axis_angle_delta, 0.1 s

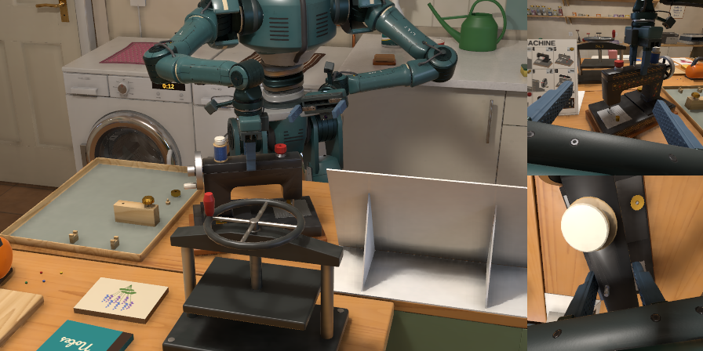R 551 -288 193, 0 0 -100, -98 20 0, 47. L 414 -74 229, 76 -64 -6, -64 -74 -21, 110. Base. Camera 2088 -742 888, -87 27 -42, 31 95 -3

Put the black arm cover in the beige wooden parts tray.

right position: 0.0 0.0 0.0; rotation: -0.22 -0.60 0.77 0.1; gripper: 3.4
left rotation: -0.60 0.80 -0.02 0.2
base: 0.0 0.0 0.0
